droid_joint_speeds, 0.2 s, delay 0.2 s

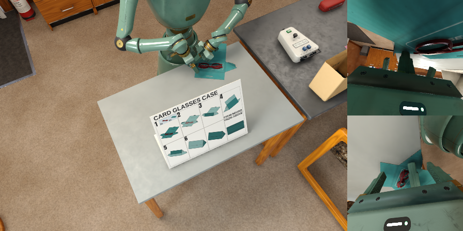R joints 24 34 -48 119 74 -98 1, 347 -92 39, 6 37 -93, -100 9 -3, 110. L joints 29 19 -62 98 74 -63 -26, 329 -81 16, -5 -73 -68, 100 -8 0, 0. Torso joints 324. Base. Camera 1178 -553 1201, -45 17 -88, 45 89 -6

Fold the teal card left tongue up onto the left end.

[0.00, 0.00, 0.00, 0.00, 0.00, 0.00, 0.00, 0.00, 0.01, 0.02, 0.00, 0.06, 0.00, -0.03, 0.05, 1.00, 0.000, 0.000, 0.000, 0.00]
